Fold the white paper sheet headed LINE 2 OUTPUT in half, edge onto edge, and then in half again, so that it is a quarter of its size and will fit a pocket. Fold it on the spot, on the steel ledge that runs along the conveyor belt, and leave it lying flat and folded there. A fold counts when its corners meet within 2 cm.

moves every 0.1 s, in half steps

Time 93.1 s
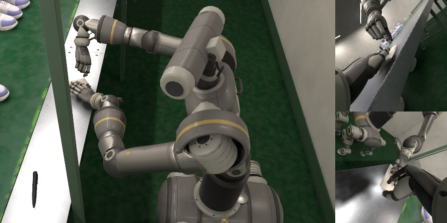C546 R437765552473595484545498411011t515523605i518555605m505536558r492534551l482533547e511724562 L443782526461589525560545434025t546412562i522379581m503371586r485378581l467396571e487740422

R508508480 L503518500
R509510479 L500516500
R510512481 L500512500
R508514486
R504516490e507502504 L500504500r500501501
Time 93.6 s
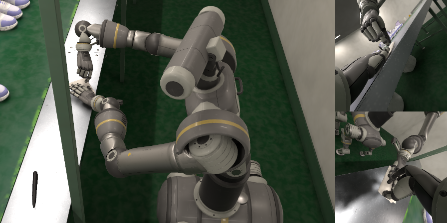C546 R440768547473595484545498411011t515523605i518555605m505536558r492534551l482533547e514727562 L443784526461589525560545434024t546412562i522379581m503371586r485378581l467396571e489741423

R501516496
R500514500
R500512500 Lt501501501
R500510500 Lr501500500
R500510500
Lt501501501
hold
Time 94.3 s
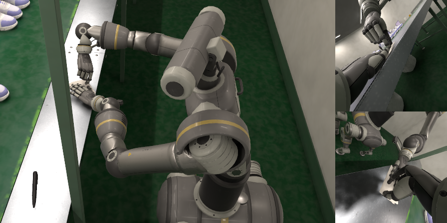C546 R440770546473595484544498410010t514523605i518555605m505536558r492534551l482533547e514727563 L443785526462589525561545434024t546412562i522379581m503371586r485378582l467396571e489741423

Lr501500500
Lt501501502
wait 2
R500502500 Lt502502502
R501496501 Lt501502501
R506492503
R510492501
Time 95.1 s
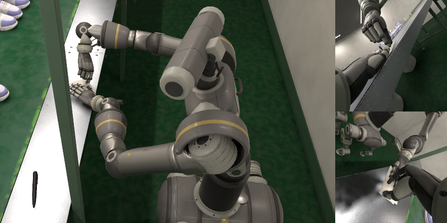C546 R441769547473595484545498411011t515523605i518555605m505536558r492534551l482533547e515727563 L443784526462589525561545434025t546413562i522379581m503371586r486378582l467396571e488742422

R510500501 Lt502501502
R509506503
R506510503 Lt501501502r499500500
R501512501
R499512501
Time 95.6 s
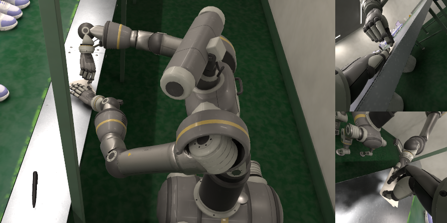C546 R442770547473595484545498410010t515523605i518555605m505536558r492534551l482533547e517727564 L443784526461589525560545434025t547413563i522379581m503371586r485378582l467396571e488741423

Lt501501501
R500512500
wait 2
R500506500
R500498500 Lt501501501
R500490503
R499480507 L499502499t501501501
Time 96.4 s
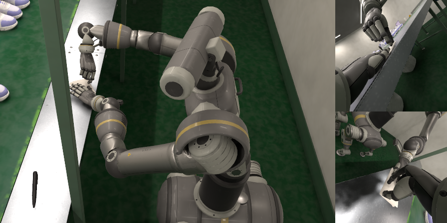C546 R443769547474595484545498411010t515523605i518555605m505536558r492534551l482533547e517727565 L443785526462589525561545434025t547413562i522379581m503371586r485378582l467396571e488742422

R496472513 L499496499
R493470519 L499488499
R496474518 L500476497499500499500e486482495
R499478513 L503466497497500497500
R500488506 L513460490499496496500t499499499
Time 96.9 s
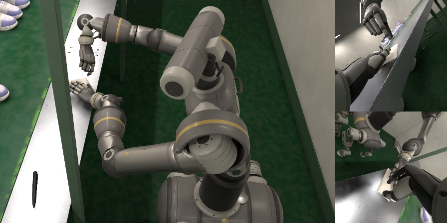C546 R442761551473595484545498411011t515523605i518555605m505536558r492534551l482533547e516724566 L443780525462589524561544434026t547414563i522379581m503371586r485378582l467396571e486739421

L526460481500492494500
L542464462499486496500
L558468445497480494500e502514460
L565476435498476493500e508518460
L561486437498478493500
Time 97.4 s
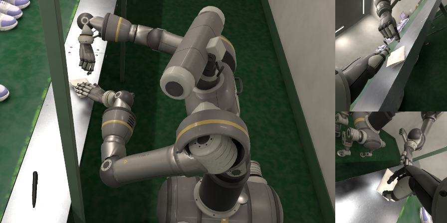C546 R442761551473595484545497411011t515523605i518555605m505536558r492534551l482533547e516724566 L456770513464592518573540444025t546413562i522379581m503371586r485378582l467396571e486741412

L539494462497486494500
L512498487
R499502501
L500502500
L496502504500502500500
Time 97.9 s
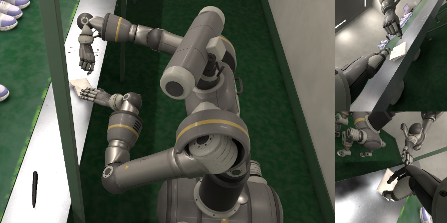C546 R441761551473595484545498411011t515523605i518555605m505536558r492534551l482533547e516724565 L461769508465593515577537448025t546413562i522379581m503371586r485378582l467396571e487743409

R500502503 L476510522501512504500
R499504504 L453518541502522507500
R499508504 L442522552503528508500e482476519
R500508503 L442520555506528508500e484474526
R501508501 L449522551506520506500
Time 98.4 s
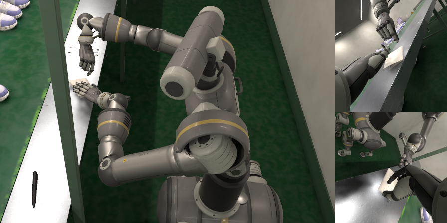C546 R441762552473595484545497411011t515523605i518555605m505536558r492534551l482533547e515724565 L449773519463590523563543435025t546413562i522379581m503371586r485378582l467396571e484739414

R501506501 L461522543506512503500
R503508500 L477526527504506501500
R503510497 L487526510
R504510493 L493524502
R505510491 L494524497500500500500
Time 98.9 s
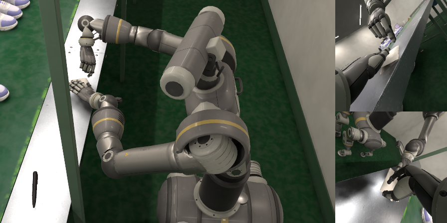C546 R442764552473595484545498411011t515523605i518555605m505536558r492534551l482533547e516725565 L443780525464589528559545433025t546413562i522379581m503371586r485378582l467396571e486739420

R507512490 L494522497
R505512489 L496518499
R505510489 L499514499
R501508490 L499510499
R501506496 L499506499
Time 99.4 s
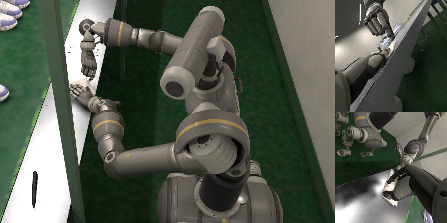C546 R443767549473595484545498411011t515523605i518555605m505536558r492534551l482533547e518726565 L442785525464589528559545433025t546412562i522379581m503371586r485378582l467396571e488741421

R501504499
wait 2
Lt501501501
hold
R497506497
R497512494500502500500
R499514496
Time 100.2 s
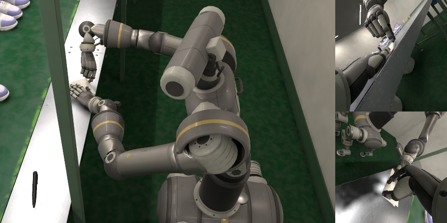C546 R443769548473595484544497410011t515523605i518555605m505536558r492534551l482533547e518727565 L442785525464589528559545433025t546412562i522379581m503371586r485378582l467396571e488741421

R500514500
R499510501 Lt501501501
R500512500
hold
R499510499 Lt501501501
R499502499 L499502501
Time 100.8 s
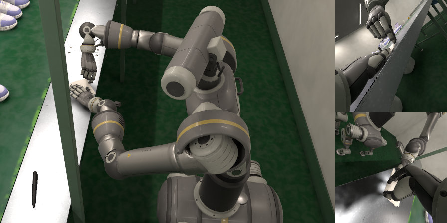C546 R443770548473595485544498410010t514523605i518555605m505536558r492534551l482533547e518728565 L442785525464589528559545433025t546413562i522379581m503371586r485378582l467396571e488741421

R499496499i500500501
R503496491
R510498484i500501500
R508504489
R503510497
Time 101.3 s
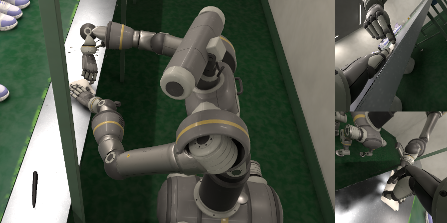C546 R445770546473595485544498410011t515522605i518555605m505536558r492534551l482533547e520728565 L442785525464589528559545433025t547413562i522379581m503371586r485378582l467396571e488741421

R499510499
R499512499 Lt501501501
hold
R499510499
R499504499
R500496497
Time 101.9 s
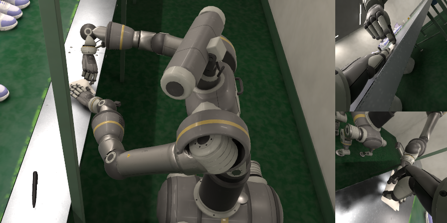C546 R445770546473595485544498410011t514522605i518555605m505536558r492534551l482533547e520728565 L442785525464589528559545433025t546413562i522379581m503371586r485378582l467396571e488741421

R504496490499500499500
R508498483
R505504489
R503512497
R500512500
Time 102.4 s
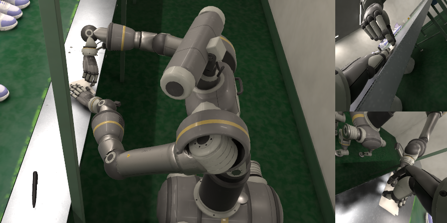C546 R446770543473595484544497410011t514522605i518555605m505536558r492534551l482533547e521729566 L442785525464589528559545433025t546413563i522379581m503371586r485378582l467396571e488741421

R500512500
hold
hold
Lt501501501
Lt500501501
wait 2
R500504500 Lt500500501
R500496500 Lt499500501
R497484506 L497500500
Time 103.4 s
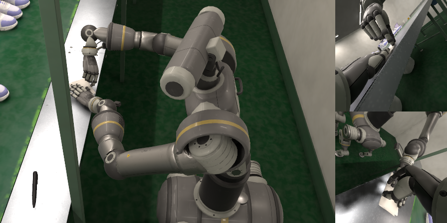C546 R446769543474595484544497410011t515522605i518556605m505536558r492534551l482533547e521729566 L442785525464589528559545433024t545412563i522379581m503371586r485378582l467396571e488741421

R495472511500498500500 L499494499
R491468521 L500488500e491488497
R488466530 L501480501
R488468530 L506472500499498499500t502500499
R492470523 L510466496497496497500
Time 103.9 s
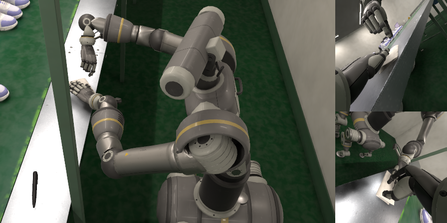C546 R443760550474595484544497410011t515523605i518556605m505536558r492534551l482533547e518725566 L442779525464589527560544433025t545413563i522379581m503371586r485378582l467396571e486739420

R495478514 L522462485497492497500t502500499
R497486509 L533464474496486496500
R497494503 L547470459496482496500e499508472
R499498501 L557476449496480496500e505514466
L563482444497478494500e512522467
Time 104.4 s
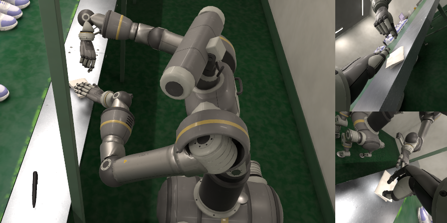C546 R443757552474595484544497410011t515523605i518556605m505536558r492534551l482533547e516723566 L454771514464591518571540442025t546413562i522379581m503371586r485378582l467396571e485740413

L557486447498478493500e514522474
L535494467498486493500
hold
hold
L501502501
R500502500 L499502501
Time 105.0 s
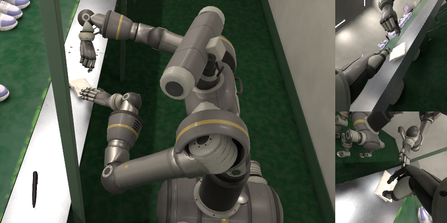C546 R443757552474595484544497410011t515523605i518556605m505536558r492534551l482533547e516723566 L461769508466593515577537448025t546413562i522379581m503371586r485378582l467396571e487743409

R500508497499500501500 L480510512501510501500
R503512494497500503500e509500505 L458518523503520503500
R504516490499500504500 L446522534503522503500
R505518489499500504500 L444520541504522504500
R507518484497500503500 L454522536504518504500e491484521
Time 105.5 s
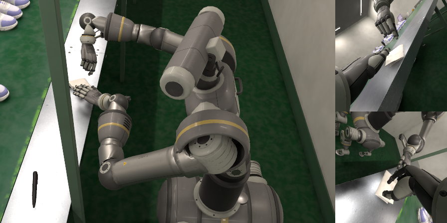C546 R443760550471594483544498410011t515523605i518556605m505536558r492534551l482533547e519724567 L450774515466592522567540437025t546413562i522379581m503371586r485378582l467396571e484740411

R507518484497500503500 L467526526503512503500e496490518
R508518483496500504500 L480526515e503502514
R511516480496502504500 L492526506501502501500e509508508
R511516480499502504500 L494526500501500501500e509510503
R510512481499500504500 L493524496
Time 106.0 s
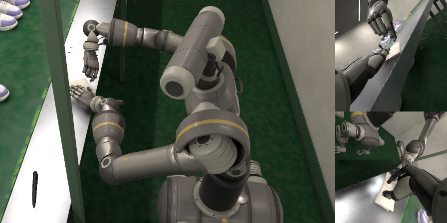C546 R446765544467593481544497410011t515523605i518556605m505536558r492534551l482533547e524727568 L444780519466591525562542434025t546413562i522379581m503371586r485378582l467396571e485740415

R507512481497500503500 L494520497
R505510483497500503500 L497516497
R507508484 L500512500
R504506487 L499510499
hold
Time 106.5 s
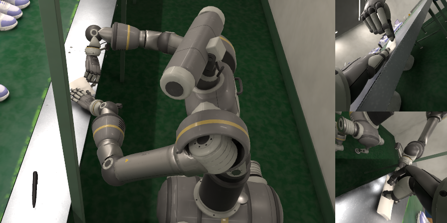C546 R447767540465592480544497410011t515523605i518556605m505536558r492534551l482533547e526728568 L444785519466590525562542434025t546413562i522379581m503371586r485378582l467396571e486741415

hold
Li500501501
L500502500
R500502500
R500508497 Li500502502
R499514496 L500504500
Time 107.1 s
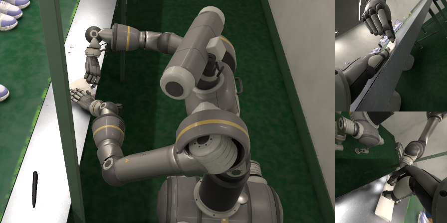C546 R447768539465592480544496410011t515523605i518556605m505536558r492534551l482533547e526729568 L444785519466590525562542434025t546412562i522379580m503371586r485378582l467396571e486742415

R499514496
R499514499 L501504499t501501501
R499514499 Li500502503
R499514499500500500500
hold
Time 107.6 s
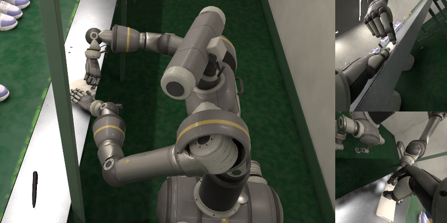C546 R447770539465591480544497410011t514523605i518556605m505536558r492534551l482533547e526730567 L444785518465590526563542435025t546413562i522379581m503371586r485378582l467396571e487742415

R499512499 Li501503503
R499504499 Lt501501501
R500496497 Li502503503
R504496490
R508498483
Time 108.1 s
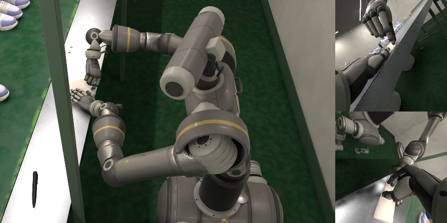C546 R448769538465592480544497410013t515521606i518556605m505536558r492534551l482533547e527730568 L444785518465590526563543435025t547413562i522379581m503371586r485378582l467396571e487742415

R505504489
R501512496 Li501503504
R500514500
R500512500 Li501504504
R499512499 L499506501
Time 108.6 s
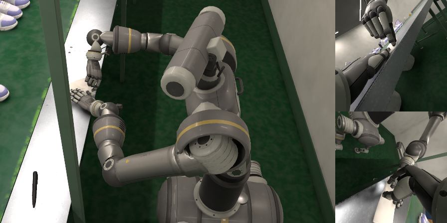C546 R448770537465591480544497410012t513521605i517556605m505536558r492534551l482533547e528730568 L444785518465590526562543435025t547413563i522379581m503371586r485378582l467396571e487742415

hold
R499504499
R500496497
R504496490
R510498484 Lt500501501i502504504
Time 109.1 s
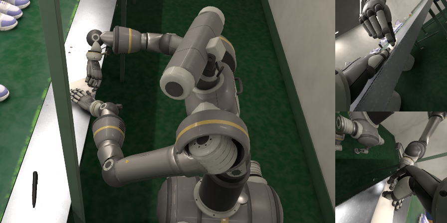C546 R449769535465592480544497410012t514521605i518556605m505536558r492534551l482533547e528730568 L444785519465590526562543435025t547413562i522379581m503371586r485378582l467396571e487742415

R507506490
R501512496 Lt499500501
R499512499 Lt498500501
R500512500 L500506500t497499501
hold
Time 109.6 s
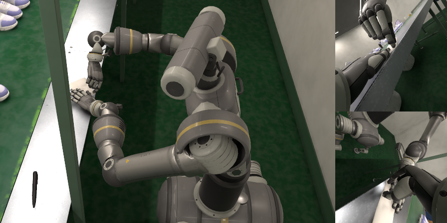C546 R450770534465591480544497410012t513522605i518556605m505536558r492534551l482533547e529730568 L444785518465590526562543435025t546413563i523380581m503371586r485378582l467396571e487742415

R499512499 Lt497499500i501503504
hold
Ri500499501
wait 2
R499506499i501500500 Lt499500500
R497496500
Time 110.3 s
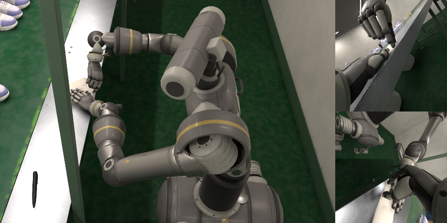C546 R450770534465591480544497410012t514521605i517555606m505536558r492534551l482533547e529730568 L444785518465590526562543435024t543412562i523379581m503371586r485378582l467396571e487742415

R497484506501498499500i501501499 L499500501
R496472516503498497500 L499494501
R491464530503500494500 L500488500i500504504
R484464543504500493500i499500500 L501480501t502500500
R477466550504500493500 L503472500t503500500i499500500
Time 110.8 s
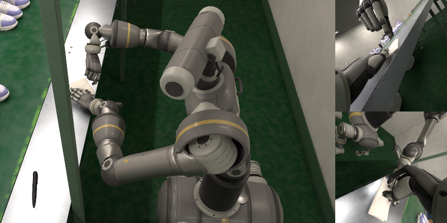C546 R448762541469593482544497410011t515522605i518555605m505536558r492534551l482533547e525727569 L444782519465590525562542434022t543412563i523383585m503371586r485378582l467396571e486741414

R474470553504500493500 L507466498t503501500i499497497e487482493
R477478547504500493500 L521462490499494499500t502501500e490486487
R481486537504500496500 L538460481497488497500t499500500i500498497
R490492519503500497500 L552468472496482496500t500499500
R496498504 L556476465496478496500t499500500
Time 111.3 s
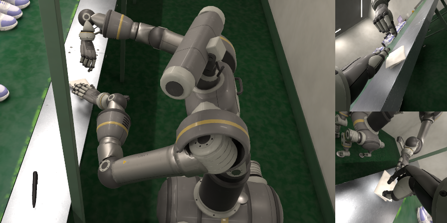C546 R443756551474595484544497410011t515522605i517555605m505536558r492534551l482533547e517722567 L451772514465591521569540439024t546413562i522380582m503371586r485378582l467396571e484740411

L553484465499480496500t501500500
L545490471499482496500t499500500e510514493
L525496483t501500500
Lt501500500
Lt501500500
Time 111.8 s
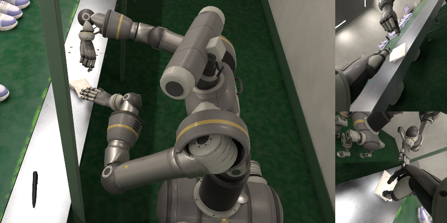C546 R443756551474595484544498410011t515522605i517555605m505536558r492534551l482533547e516722567 L461769508465593515577537448025t548413562i523380581m503371586r485378582l467396571e487743409

Lt499500500
Rt497493499i500507500
Rt495482499i500513501 Lt498499500
Ri500513501 L500500500500498500500t499500500
Ri500513500
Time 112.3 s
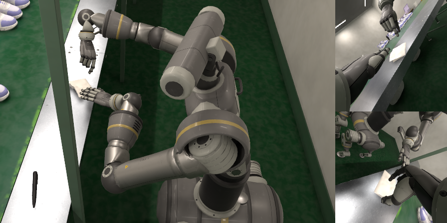C546 R443756551474595484544498410032t510507605i517568606m505536558r492534551l482533547e517722567 L461769508465593515577537448024t546412562i523380581m503371586r485378582l467396571e487743409

hold
Lt501500500
hold
hold
hold
hold
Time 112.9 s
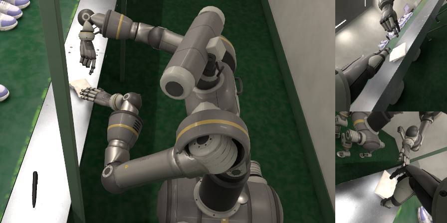C546 R443756551474595484544498410038t510504604i517574605m505536558r492534551l482533547e517722567 L461769508465593515577537448025t547413562i523380581m503371586r485378582l467396571e487743409

R480500489499502496500 L517502505507500498500
R463498475498504490500 L536506515514500494500
R457500464501502490500 L546510533517500494500
R462504458505500491500 L549512556514500497500e526520542
R474508455505500491500 L535516573514500497500e525512560
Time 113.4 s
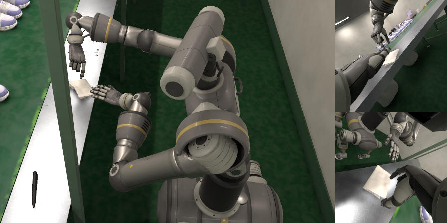C546 R434757543481597486543495410038t510504604i517574605m505536558r492534551l482533547e506722560 L471771518469591526578540453025t547413562i523380581m503371586r485378582l467396571e492748414

R484512454504500493500 L514520583514500497500e525506566
R496518458 L495528584510500498500e524500567
R508518466 L479530577507500501500e521494567
R512520476 L474532561e518490556
R510520481 L475530546e515490545
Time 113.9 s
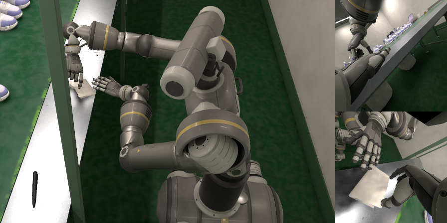C546 R434762534483598488542496410038t510504604i517574605m505536558r492534551l482533547e505726557 L468779538469590532579543456025t547413562i523380581m503371586r485378582l467396571e498747432

R505518489 L484526526e512494528
R503514497 L492524511e507500513
R501514499 L497520503
R499516499 L497516500
R499516499 L499508499l500501501
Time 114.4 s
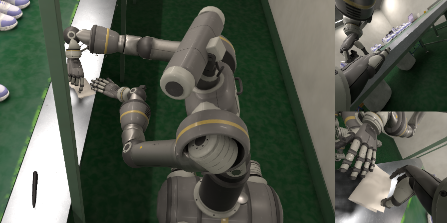C546 R434766533483598487542496410038t510504604i517574605m505536558r492534551l482533547e506728556 L466784541469589533579543456025t547413562i523380581m503371586r485378581l467395569e501747436

R499516499
R497518500 Ll500503503
R496516499
R499514499 Ll500503504
R499512499
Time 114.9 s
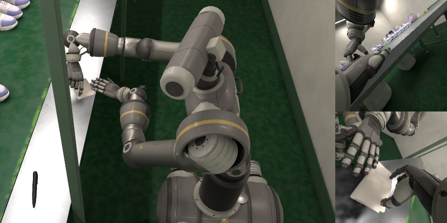C546 R434770532483598487542496410038t510504604i517574605m505536558r492534551l482533547e505729555 L466784540469589533578544456025t547413562i523380581m503371586r485378581l467395570e501747436

Ll499504504
Rt500501500 Ll499504504
Rt501502500
Ll500504505
hold
R503504503t501503501
R507504504
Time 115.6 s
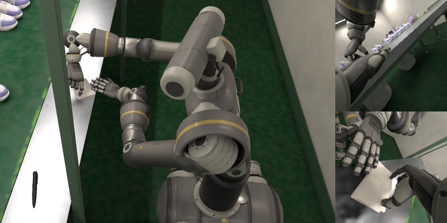C546 R434770532483598488542496410038t508505604i517574605m505536558r492534551l482533547e505729555 L466784540468589533578544456025t547413562i523380581m503371586r485378582l467396571e501747436

R507504504t502503501 Ll500505505
R509504505
R509504505t504503501
R507504504t505503500
R504504504t506502499 Ll499504504
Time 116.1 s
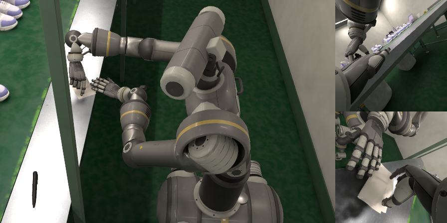C546 R436770533483598488543496410037t508506605i517574605m505536558r492534551l482533547e507730556 L466784540468589533578544456025t547413562i523380581m503371586r485378581l467397572e501747436

Rt507503499
Rt507503499
Rt506502500
Rt505498501
Rt504495501
R499504499t504495501
R494504497t504495501
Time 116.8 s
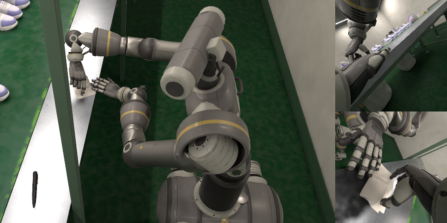C546 R436770533483598488543496410038t512504604i517574605m505536558r492534551l482533547e507730556 L467784541468589533578544456025t547413562i523380581m503371586r485378582l466397571e501747436

R490504496
R489506497t503499501
R489506497t502503501
R491506497t500505500
R493508499t497507499
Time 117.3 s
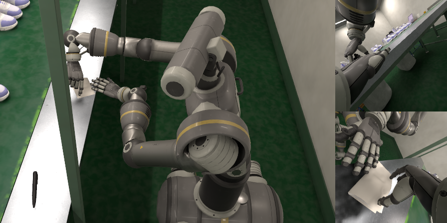C546 R434770533483598488542496409040t516503605i517574605m505536558r492534551l482533547e505729555 L466784541468589533578544456025t547413562i523380581m503371586r485378582l466397571e501747436

R496508499t495504499
R499508499499500499500t495504499
Rt495504499 Ll500504505
hold
Rt496501500
